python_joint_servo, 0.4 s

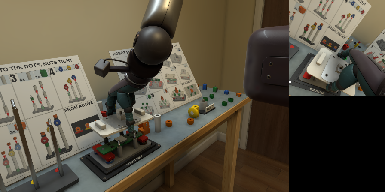R joints 13 61 36 124 38 -52 -36, 461 127 98, 3 5 -100, 100 -9 3, 89, tips 15 -3 125, 23 102 125, 6 100 126, -10 42 56, -22 42 51. Torso joints 866. Base. Camera 52 398 329, 71 -63 -31, -68 -73 -6
arm.servo_j([0.227, 1.064, 0.634, 2.171, 0.660, -0.900, -0.635])
arm.gripper.move(0.089)
arm.move_thumb(0.015, -0.003, 0.125)
arm.move_index(0.023, 0.102, 0.125)
arm.move_middle(0.006, 0.100, 0.126)
arm.move_ring(-0.010, 0.042, 0.056)
arm.move_little(-0.022, 0.042, 0.051)
torso.move(0.866)
base.move(0.000, 0.000, 0.000)

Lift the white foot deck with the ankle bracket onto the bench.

arm.servo_j([0.441, 0.945, 0.618, 2.244, 0.783, -0.905, -0.542])
arm.gripper.move(0.075)
arm.move_thumb(0.016, 0.028, 0.125)
arm.move_index(0.022, 0.087, 0.129)
arm.move_middle(0.006, 0.084, 0.125)
arm.move_ring(-0.011, 0.042, 0.056)
arm.move_little(-0.021, 0.042, 0.051)
base.move(0.000, 0.000, 0.001)
